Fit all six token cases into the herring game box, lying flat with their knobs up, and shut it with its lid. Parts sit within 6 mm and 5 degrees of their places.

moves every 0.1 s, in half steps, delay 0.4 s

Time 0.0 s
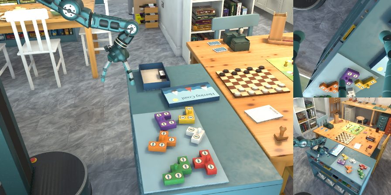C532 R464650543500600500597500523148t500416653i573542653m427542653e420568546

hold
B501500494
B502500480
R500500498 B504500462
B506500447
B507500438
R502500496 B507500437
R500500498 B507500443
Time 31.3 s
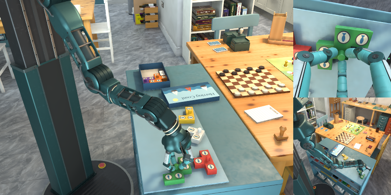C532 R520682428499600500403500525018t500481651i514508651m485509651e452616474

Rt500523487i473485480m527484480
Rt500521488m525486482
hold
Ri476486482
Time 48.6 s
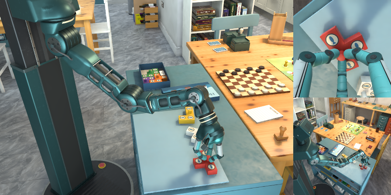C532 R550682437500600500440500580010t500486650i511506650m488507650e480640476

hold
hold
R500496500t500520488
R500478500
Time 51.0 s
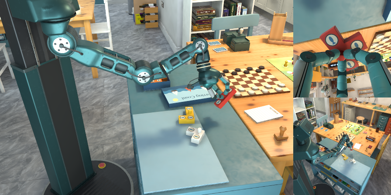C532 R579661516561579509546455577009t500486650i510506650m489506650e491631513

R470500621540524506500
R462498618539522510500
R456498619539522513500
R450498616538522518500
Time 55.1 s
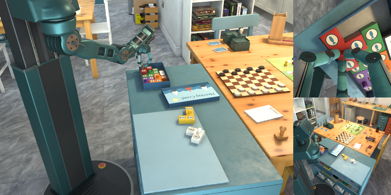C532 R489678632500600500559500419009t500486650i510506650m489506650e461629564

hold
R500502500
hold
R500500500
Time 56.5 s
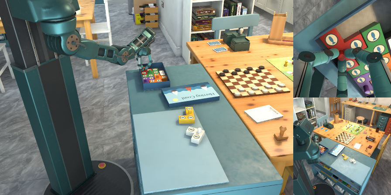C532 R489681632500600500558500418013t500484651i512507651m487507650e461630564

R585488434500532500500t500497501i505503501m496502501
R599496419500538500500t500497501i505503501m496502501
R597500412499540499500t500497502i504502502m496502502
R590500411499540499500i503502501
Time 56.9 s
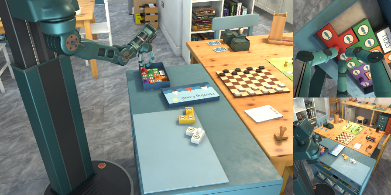C532 R493675628500600500553500415019t500481651i514508650m485509650e462630563

R585500407500540500500t500498501i502501501
R585498401500540500500
R580500397500538500500
R577500392499540499500
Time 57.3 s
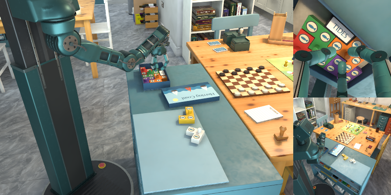C532 R513674611500600500528500404028t500477652i519511651m480511652e470634553

R570500388499540499500
R561498386500540500500
R557500382500540500500
R552502378497540500500
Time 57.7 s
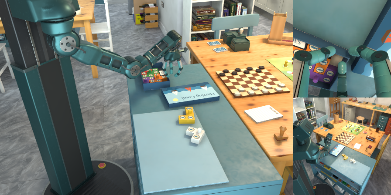C532 R531674590500600501498501400031t500476652i520512652m480512652e477637541

R545502377497540500500
R537498377500540500500
R528498378500540500500
R522498375499540499500
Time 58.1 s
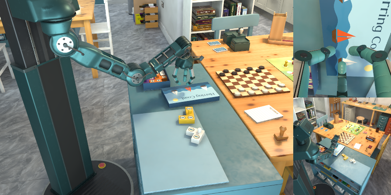C532 R545674565500600501469500405031t500476652i520512652m480512652e481640528

R515500372499540499500
R510500368500540500500
R503500367499540501500
R496496368497540500500
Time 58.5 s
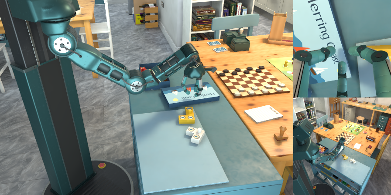C532 R552674538500600501442500419031t500476652i520512652m480512652e483643515

R491498369499540499500
R487498373500540500500
R483500389499536501500
R481500413499528501500
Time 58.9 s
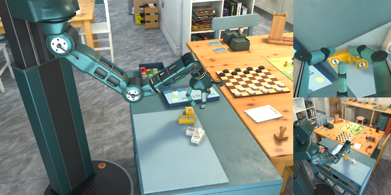C532 R554673510500600500420500440031t500476652i520512652m480512652e481645502

R484506443499518499500
R491510468499512499500
R496508486
hold
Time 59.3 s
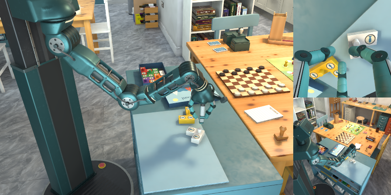C532 R551673484500600501407500464031t500476652i520512652m480512652e478647491

hold
hold
hold
R501514501
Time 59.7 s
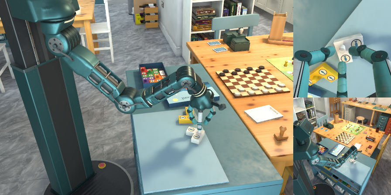C532 R549675478500600500404500471031t500476652i520512652m480512652e476649488

R501528501t500503500i498499500m502499500
R500532500t500503499i497498499m504498499
R500528500t500510496i489494495m512493494
R499518501t500502499i498499499m502499499
Rt500506498i493496497m507496497
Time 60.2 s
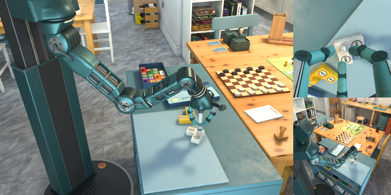C532 R549677478500600500404500471031t500476652i520512652m480512652e476649488

R500500500t500496502i505503503m494503503
Rt500498502i503502503m497502503
Rt500500502i505503503m499500503
Rt500503501
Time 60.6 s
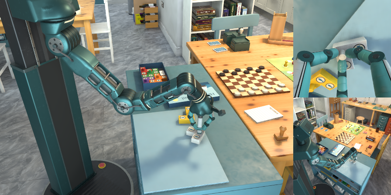C532 R549682478500600500404500471017t500482650i514508650m486508650e474651488

Rt500504500m504497500
Rt500505500m505497500
Rt500505500m505497500
Rt500501500m503498500
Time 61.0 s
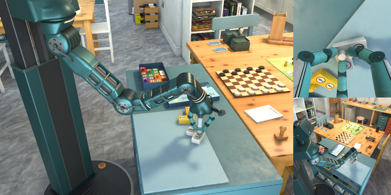C532 R549682478500600500404500471021t500482652i518510652m484509653e474651488

Rt500507496i490494495m510494494
Rt500513492i481489490m518489487
Rt500518490i477487486m522487483
Rt500515491m520489485
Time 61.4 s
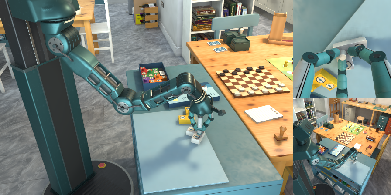C532 R549681478500600500404500471016t500486653i519511653m488507654e474651488

Rm519489487
hold
Rt500514492
hold
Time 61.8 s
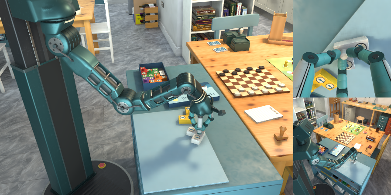C532 R549682478500600500404500471009t500489651i515509651m492505651e474651488

R500496500
R500480500
R501458501
R502436513500492500500
R503426530500480500500
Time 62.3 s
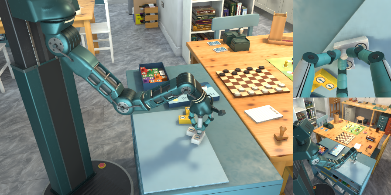C532 R549682478500600500404500471009t500489651i515509651m492505651e474651488

R503444566499452501500
R499474601500424503500
R494496615501412501500
R494502609500412497500t500516490i476486483m521488484
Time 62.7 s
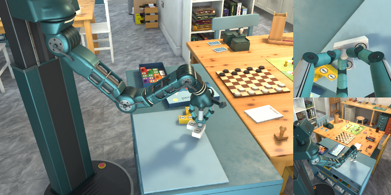C532 R550671480501600500406501467009t500489651i515509651m492505651e477648488

R502502600496412489500t500519489i473484481m524487482
R517496592494414479500t500521487i471483478m526485479
R533494583492418469500
R546490578490422459500
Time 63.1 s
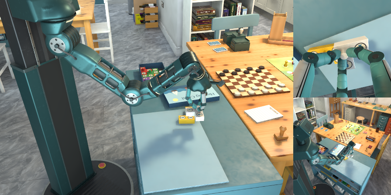C532 R549666501501600500436500423009t500489651i515509651m492505651e482644493

R550488576486426456500
R548486575483426453500
R546484575479426455500
R543482575475428453500
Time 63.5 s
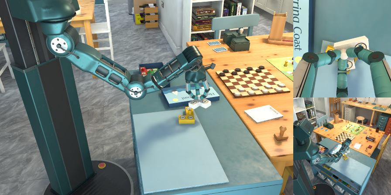C532 R554666520519598499494500400008t500489650i515509651m492505651e484642502

R536482574470428455500
R527484572466428457500
R516488573462430461500
R506494572458430466500t500518489i473484481m523487483
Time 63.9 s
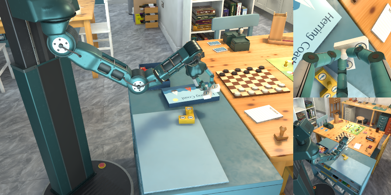C532 R565662537550586505544480413008t500489650i515509651m492504651e486639510

R494498570454430467500t500519488i471483479m524487481
R487498566451432470500t500520487i470483477m526486479
R480500562450432475500m526486479
R477500559448432478500m526486479
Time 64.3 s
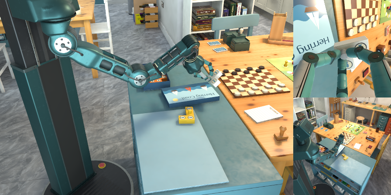C532 R571659553568571517569444454008t500489650i515509651m492504651e486637519

R475500558446432476500
R475498558446432476500
R469498556446432479500
R464498553445430483500m526486480
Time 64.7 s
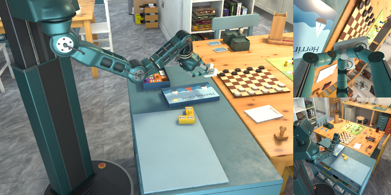C532 R568659567571564529563424514008t500489650i515509651m492504651e484636529

R455504551446430489500
R448508547444432493500m526487480
R440512543443432501500
R433514537444432509500
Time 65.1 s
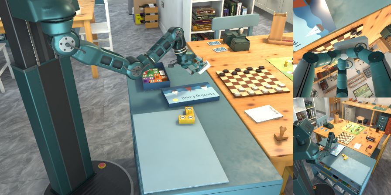C532 R562659579564567538529433569008t500490650i515509651m492504651e479636538

R420516515445436520500i470482477m526487480
R409522494445442532500m526487480
R407518493447440536500m526487480
R415512499451436534500m526487480
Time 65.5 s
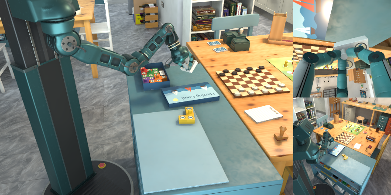C532 R549661589546582536484468593008t500490650i515509651m492504651e474636546

R434506511463440526500m526487480
R455504521477448517500m526487480
R476512518488464511500t500515492i475485483m520491487
R491522510496482504500t500512493i477487485m517492489
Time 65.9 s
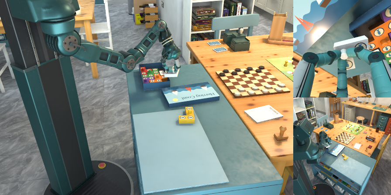C532 R530665589514598513446496584008t500490650i515509651m492504651e470635553

R496518504m517492489
Rm518492489
R500500500m518492489
Rm518492489
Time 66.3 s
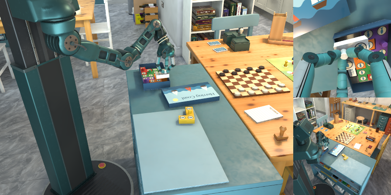C532 R521668592500600499422501562008t500489650i515509651m492505651e466634557

R501502499m518492489
R501512499501500501500m518492489
R501522499502502504500m518492489
R504528496m518492488
R508528494m518492488
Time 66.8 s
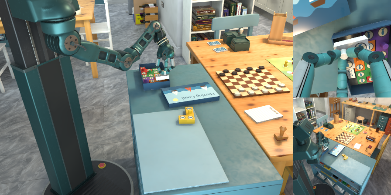C532 R521670592500600500421500561009t500489650i515509651m492505651e466635557

R507526495m518492488
R501520499t501513493m518493488
R500510500t501513493i477486484m518493489
R500504500t501513493m518493489
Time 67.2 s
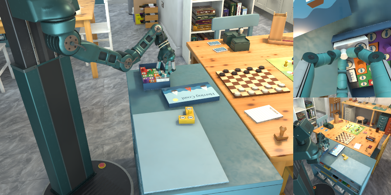C532 R521674591498600500421498562009t500489650i515509651m492505651e466635556

Rt501513493m518493489
Rt501513493m518493489
Rt501513493m518493489
R501500499t501513493m518493489
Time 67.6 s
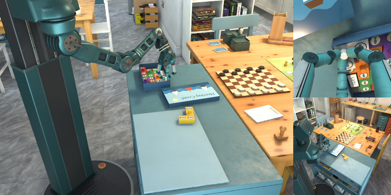C532 R522678591498600500421498562009t500489651i515509651m492505651e466637555

R503502497t501513493m518493489
R500504497t501513493m518493489
R497504500t501513493m518493489
R497504503499502499500t501515491i474485481m521491486
R499504501t501513493i477486484m518493489
R499502501500500500500t501513493m518493489
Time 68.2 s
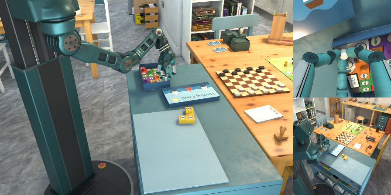C532 R522678591498600500421498562009t500489650i515509651m492505651e466637555

Rt501513493m518493489
R500502500t501513493m518493489
Rt501513493m518493489
Rt501510495i482489489m514495492
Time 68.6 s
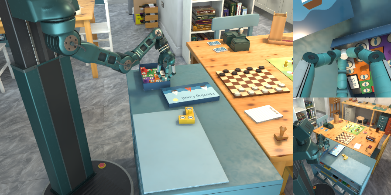C532 R522679591499600500422499562009t500489650i515509651m492505651e465637555

Rt500503499i493496497m505498498
Rt500499500i501500500m499500500
Rt500499500
Rt500498500i501500500m499501500
Ri500500499
R501498499m500500499
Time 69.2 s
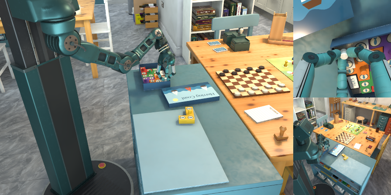C532 R521679591499600500422499562010t500489651i516509651m491505651e465637555

R504484496i499499499
R509470487500502500500t500496500i500500499m498501499
R522472463500504500500t500490501i505503500m491505501
R534482437500508500500i505503501m490506501
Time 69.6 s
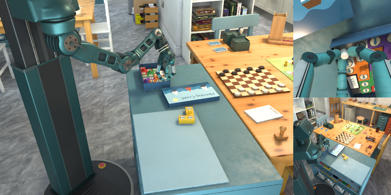C532 R521679591499600500422499562013t500488650i518511652m490506652e465637555

R543490415499512499500t500493502m492505502
R549494402497514497500t500497501i500500501
R549496394496514496500t500498501m498501501
R546496391497514495500
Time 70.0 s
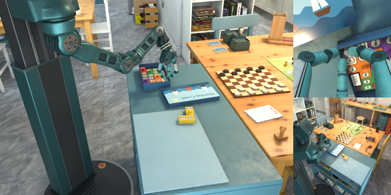C532 R525674586499600500423499564022t500481651i520512651m486508651e467637553

R540496388495514493500
R536492390494514495500
R529494389493514496500
R523494387496514496500
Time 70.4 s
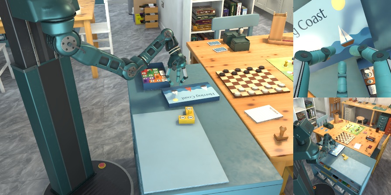C532 R535673564501600498430502571031t500476652i522513652m480512653e472640544

R513494386496514496500
R507492389496514496500
R501496402496514499500
R498504424497510500500
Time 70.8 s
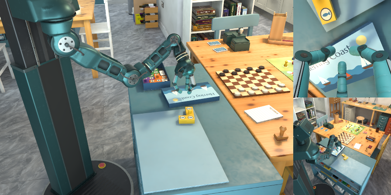C532 R543672540504600494438507578031t500476653i521512652m480512653e476644533

R497518455499506499500
R497526482
R500518497
hold
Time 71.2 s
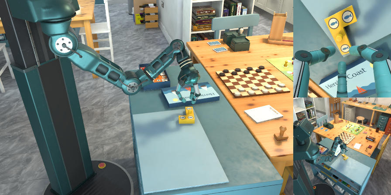C532 R544671518505600492446510584031t500476653i521512652m480512653e477647522

hold
hold
R500514497
R501528496499498501500t500503500i498499500m502499500
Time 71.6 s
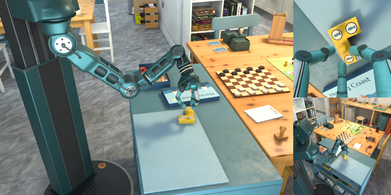C532 R544675514506599491448510585031t500476653i521512652m480512653e475650518

R501534496t500503499i498499499m503498499
R501530499t500509497i490494496m511494495
R500518500t500501500i500500501m501499500
Rt500505498i495497498m506497497
Rt500496501i503502502m495503502
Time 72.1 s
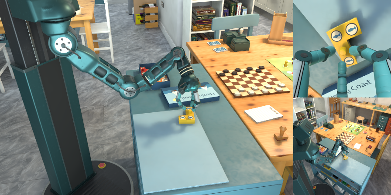C532 R544678513505599491447511584031t500476653i521512652m480512653e474651518

Rt500502501i498499501m501499502
hold
Ri497498501
Rt500504500i496498500m505497500
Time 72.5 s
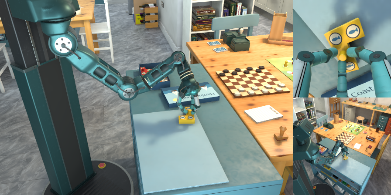C532 R544682513505599491447511584018t500482651i516509651m486508650e473652518

Rt500505500i496498500m505497500
Ri495497500m505497500
Rt500501500i498499499m503499499
Rt500510495i486492492m514492491
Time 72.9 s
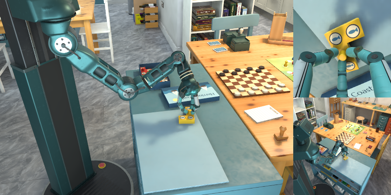C532 R544682513505599491447511584017t500483652i515509653m486508653e473652518

Rt500519488i475486481m526485480
Rt500525483i468482474m532482473
Rt500524484
Rt500523485
Rm530483475
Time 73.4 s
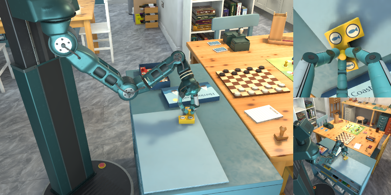C532 R544681513505599491447511584012t500486653i513508653m488507653e473652518

R500500500
hold
R500488500
R499468499
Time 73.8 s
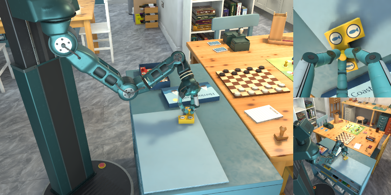C532 R544682513505599491447511584009t500488651i512507652m490506652e473652518

R502446504500498500500
R505430515500492500500
R512438550500480500500
R520470595500462500500
R522494623500452500500
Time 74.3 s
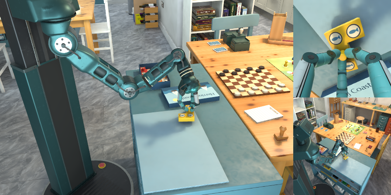C532 R544677513505599491447511584009t500488651i512507652m490506652e474651518

R514498632500450500500
R507498631500450500500
R501500629501450499500
R491502631503450500500
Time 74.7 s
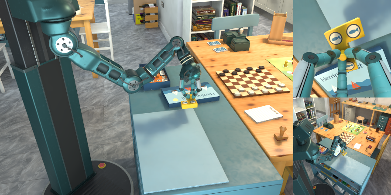C532 R547668527507599492431511572009t500488651i512507652m490506652e477646524

R482500631503450500500
R474500629501452499500
R467500625501454499500
R459500621500454500500
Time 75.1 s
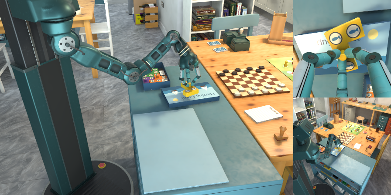C532 R548668556509599495410511542009t500488651i512507652m490506652e476642535

R456498619500454500500
R449498621503454500500
R444496621503456500500
R436496617501456499500
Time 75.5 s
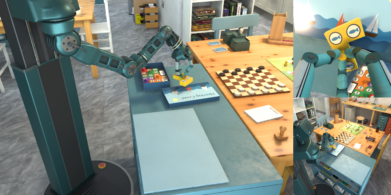C532 R542668583510599498401510508009t500488651i512507652m490506652e472639546

R432496613501456499500
R427498606501456501500
R424498601501456501500
R426500589501460501500
